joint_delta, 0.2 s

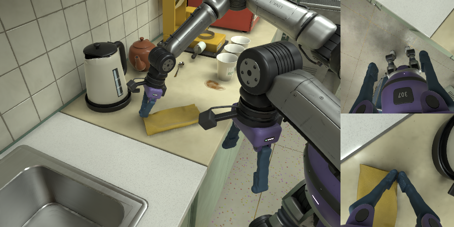R joints -54 122 21 89 106 -35 -160, 542 -497 31, 34 0 -94, -4 -100 -1, 1. L joints 99 4 -80 84 -82 101 -99, 443 -40 224, 0 0 -100, 0 -100 0, 100. Torso joints 226. Camera 687 244 623, -25 -74 -62, -95 31 0

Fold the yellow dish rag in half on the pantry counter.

R483509500493492514509499
